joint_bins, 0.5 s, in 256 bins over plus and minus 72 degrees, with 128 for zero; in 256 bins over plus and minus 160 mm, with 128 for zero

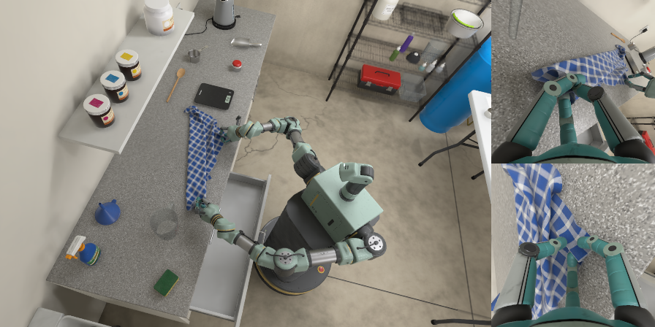R joints 128 130 -112 127 75 -109 -88, 214 -687 928, 29 -58 -76, -33 68 -65, 20, tips 0 -20 146, 16 7 146, -16 7 146. L joints 86 -17 -102 52 -46 23 -77, 529 -379 977, 9 -91 -41, -31 -41 86, 13, tips 0 -8 141, 4 15 142, 19 -8 137. Torso joints 333. Camera 765 154 2348, -34 -38 -86, -84 53 10

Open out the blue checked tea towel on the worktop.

128 129 128 129 128 128 128 10 128 134 128 123 125 129 133 125 129 128 128 128 128 128 128 128 82 128 128 128 128 128 128 128 128 128 128
